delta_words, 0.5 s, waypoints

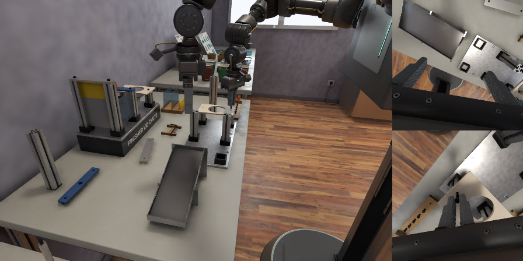R 160 373 962, 0 100 0, -73 0 -69, 9. L -19 235 617, 0 100 0, -1 0 100, 110. Base. Camera 1301, 0 47 88, 100 -1 0

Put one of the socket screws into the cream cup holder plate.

R down 14 tipaway 0 close 9 L right 1 tipaway 0 B500500501
